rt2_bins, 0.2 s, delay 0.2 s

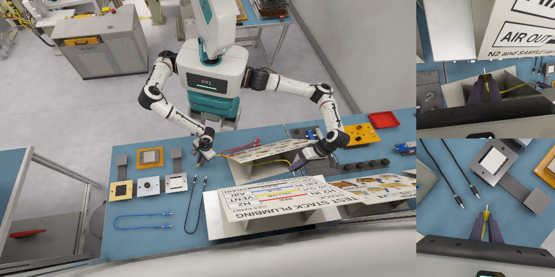R 434 40 38, 23 -12 -97, -57 -82 -3, 14. L 382 506 170, 25 -28 -93, 45 -81 37, 14. Base. Camera 777 197 1060, -44 -14 -89, -28 96 -1

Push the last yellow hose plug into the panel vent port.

0 135 135 131 137 125 145 254 128 128 128 128 128 128 255 128 128 128
